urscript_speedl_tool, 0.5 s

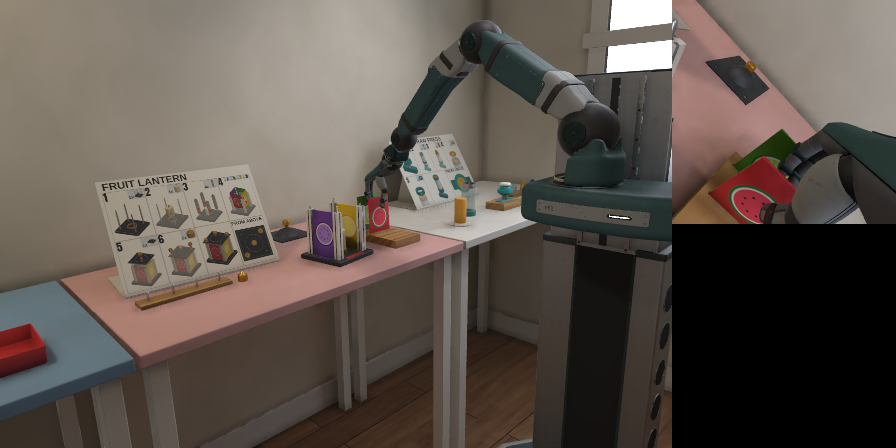R 118 323 1563, 5 100 5, -65 0 76, 22, tips 15 28 124, 22 65 126, 4 65 125. Base. Camera 437, -1 24 97, 100 4 0

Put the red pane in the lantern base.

speedl(in_tool([0.000, 0.001, 0.001, 0.00, 0.00, 0.00]), a=5)
rq_move(229)
set_thumb([0.000, 0.013, 0.001])
set_index([0.000, -0.016, -0.002])
set_middle([0.000, -0.012, 0.000])
set_base([0.000, 0.000, 0.000])
